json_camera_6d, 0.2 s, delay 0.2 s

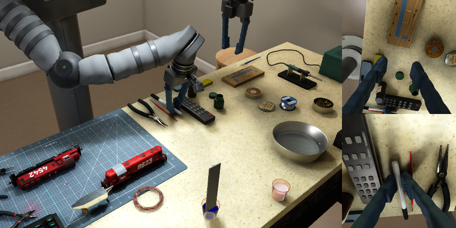R 9 -24 1107, -14 70 70, -74 39 -54, 8. L 216 -236 1174, 0 81 58, 66 44 -61, 43. Camera 648, 0 -81 -58
{"right": {"position": [0.009, -0.024, 1.107], "rotation": [0.652, 0.597, -0.468, -0.744, 0.386, -0.545], "gripper": 0.008}, "left": {"position": [0.216, -0.236, 1.174], "rotation": [0.752, -0.384, 0.536, 0.660, 0.438, -0.611], "gripper": 0.043}}

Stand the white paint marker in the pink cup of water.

{"right": {"position": [0.028, -0.066, 1.043], "rotation": [0.686, 0.505, -0.524, -0.727, 0.432, -0.535], "gripper": 0.006}, "left": {"position": [0.216, -0.236, 1.174], "rotation": [0.751, -0.384, 0.537, 0.660, 0.438, -0.610], "gripper": 0.043}}
